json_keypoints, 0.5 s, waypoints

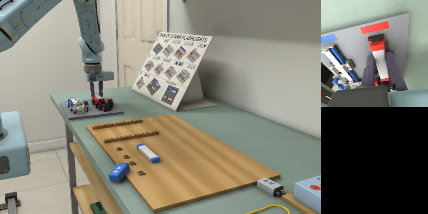R 460 344 41, 0 -1 -100, 100 -4 0, 20. Base. Camera 154 -877 333, 42 87 -27, 90 -44 0
{"arm": {"points": [459.8, 345.1, 160.5, 440.1, 344.7, 40.5, 479.8, 343.2, 40.5]}, "base": [0.0, 0.0, 0.000]}

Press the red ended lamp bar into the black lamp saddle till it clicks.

{"arm": {"points": [460.2, 345.2, 157.4, 450.1, 344.6, 37.4, 470.1, 343.9, 37.4]}}
